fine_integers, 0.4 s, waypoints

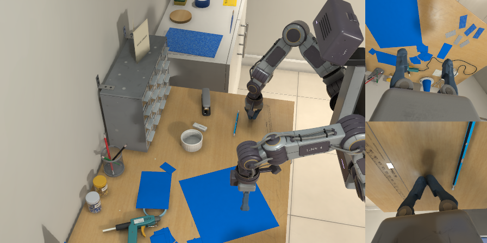R 335 -353 23, 0 0 -100, 100 2 0, 0. L 426 268 306, 0 0 -100, 0 100 0, 72. Base. Camera 554 1058 1400, 4 -71 -71, -100 -4 -2
33516,-35286,2316,21980,22411,37,0,42634,26812,30574,1,31414,0,7200,0,0,0

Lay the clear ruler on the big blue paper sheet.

26434,-35901,1872,22439,22014,-14,37,42615,26800,30567,1,31416,0,7200,-8,-6,-2
